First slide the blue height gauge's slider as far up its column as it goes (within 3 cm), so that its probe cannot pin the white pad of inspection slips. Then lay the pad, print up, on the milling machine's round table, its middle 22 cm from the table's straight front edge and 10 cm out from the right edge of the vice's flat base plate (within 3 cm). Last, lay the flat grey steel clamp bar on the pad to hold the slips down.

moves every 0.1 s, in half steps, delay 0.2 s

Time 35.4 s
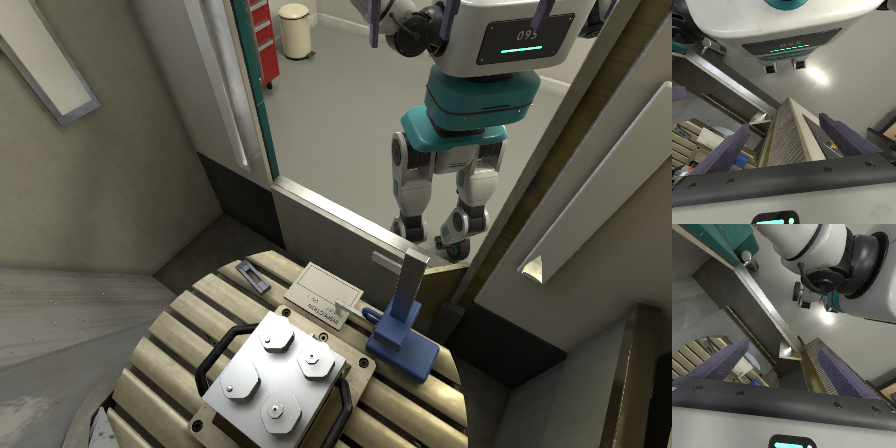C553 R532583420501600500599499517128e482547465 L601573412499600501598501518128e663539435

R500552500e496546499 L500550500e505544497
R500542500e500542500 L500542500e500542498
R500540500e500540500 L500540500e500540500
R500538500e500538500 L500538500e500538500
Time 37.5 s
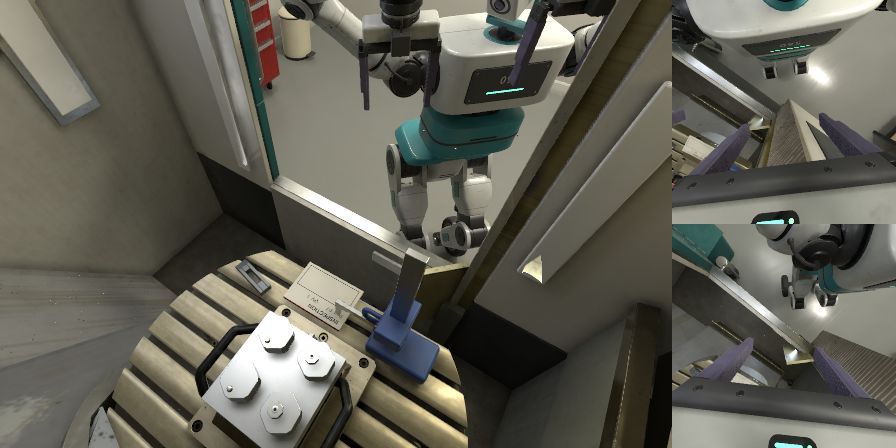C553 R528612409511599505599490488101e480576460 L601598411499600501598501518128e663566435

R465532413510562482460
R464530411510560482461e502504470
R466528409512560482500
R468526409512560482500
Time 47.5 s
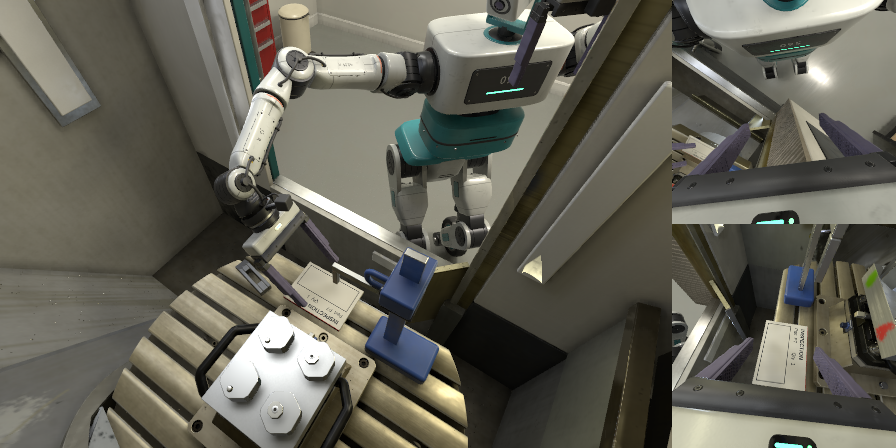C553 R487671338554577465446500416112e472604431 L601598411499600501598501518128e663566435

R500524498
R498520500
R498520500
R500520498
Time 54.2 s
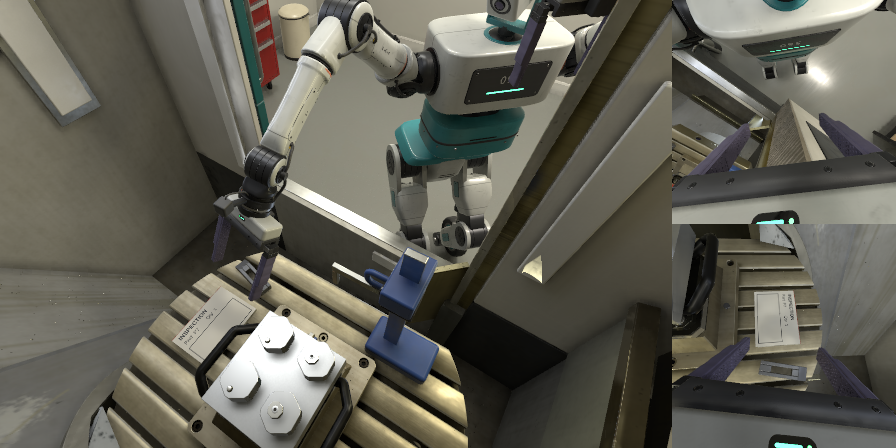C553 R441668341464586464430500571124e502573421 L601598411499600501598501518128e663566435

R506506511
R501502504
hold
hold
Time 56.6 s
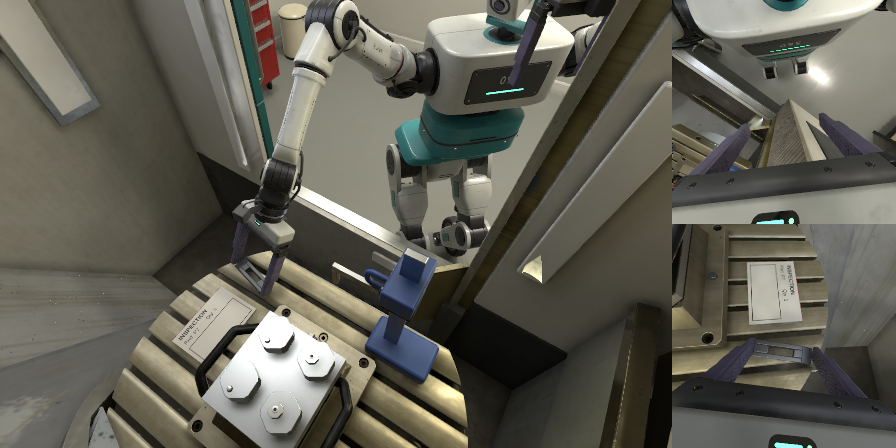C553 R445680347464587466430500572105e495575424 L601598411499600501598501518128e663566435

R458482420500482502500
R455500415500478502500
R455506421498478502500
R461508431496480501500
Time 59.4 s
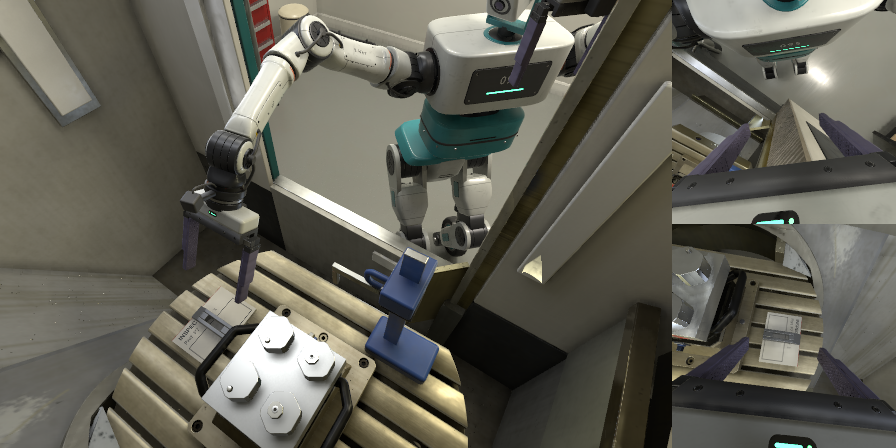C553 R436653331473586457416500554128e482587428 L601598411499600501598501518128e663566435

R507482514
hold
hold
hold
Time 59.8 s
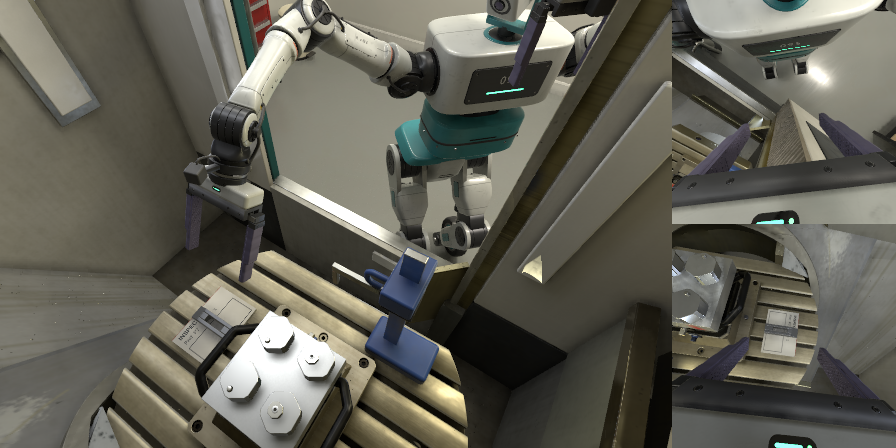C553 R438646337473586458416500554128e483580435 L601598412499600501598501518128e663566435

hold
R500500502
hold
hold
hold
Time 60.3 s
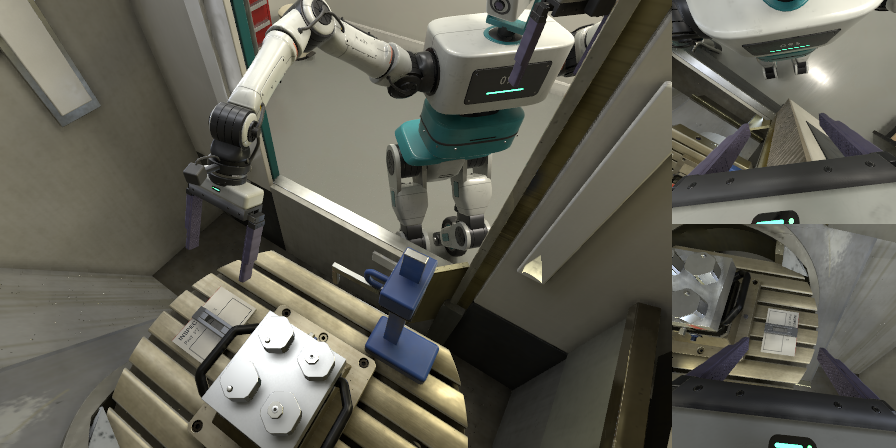C553 R438646337473587458416500554128e483580435 L601598411499600501598501518128e663566435

hold
hold
hold
hold
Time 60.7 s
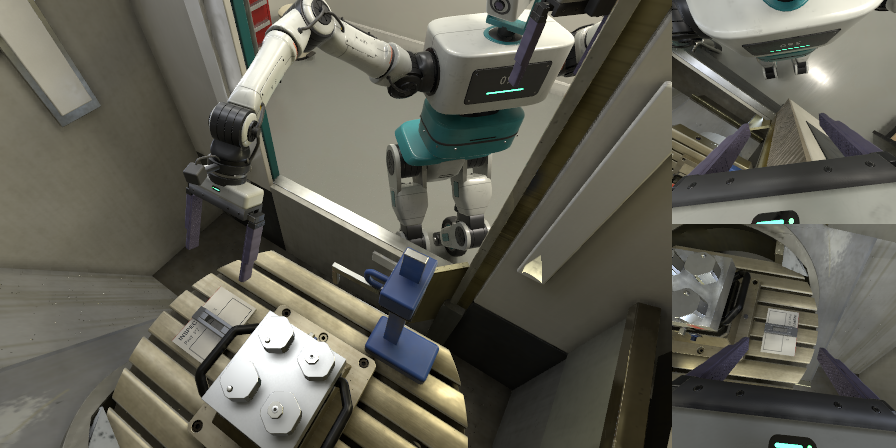C553 R438646337473587458416500554128e483580435 L601598411499600501598501518128e663566435

hold
hold
hold
hold
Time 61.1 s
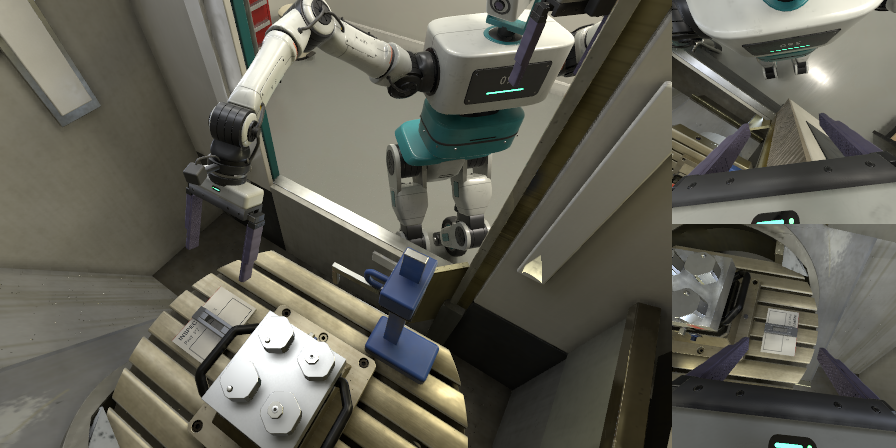C553 R438646337473587458416500554128e483580435 L601598411499600501598501518128e663566435

done
